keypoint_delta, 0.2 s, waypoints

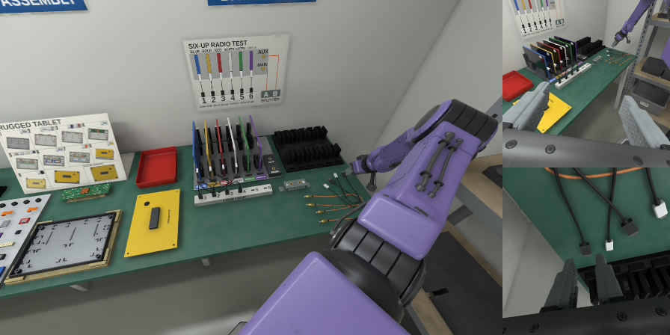R 443 669 598, -5 87 50, -99 0 -11, 27. L -384 347 21, 62 29 73, 72 18 -67, 94. Base. Head -42 47. Camera 1534, 0 73 68, 100 0 0

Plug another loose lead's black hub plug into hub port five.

R499508504 L500500499500500501501500501 B500500500
